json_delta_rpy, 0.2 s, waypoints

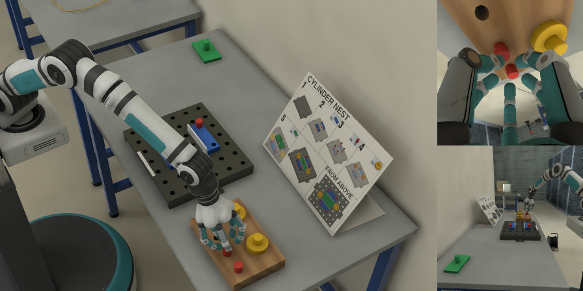R 373 -682 107, 16 -34 -93, 19 -91 37, 34, tips 0 -25 146, 24 -8 147, 15 20 147, -15 20 146, -24 -8 146. Base. Camera -126 -1420 1372, 38 59 -71, 84 -54 0

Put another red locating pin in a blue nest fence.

{"arm": {"position": {"x": 0.3, "y": 1.8, "z": -28.4}, "rotation": {"roll": 0.1, "pitch": -0.1, "yaw": -0.1}, "thumb": {"thumb_x": 0.0, "thumb_y": 0.3, "thumb_z": -0.6}, "index": {"index_x": -0.1, "index_y": 0.0, "index_z": 0.0}, "middle": {"middle_x": 0.5, "middle_y": 0.4, "middle_z": -0.5}, "ring": {"ring_x": -0.4, "ring_y": 0.0, "ring_z": 0.0}, "little": {"little_x": -0.8, "little_y": -0.3, "little_z": 0.1}}, "base": {"forward": -0.6, "left": 0.9, "turn_left": 0.0}}
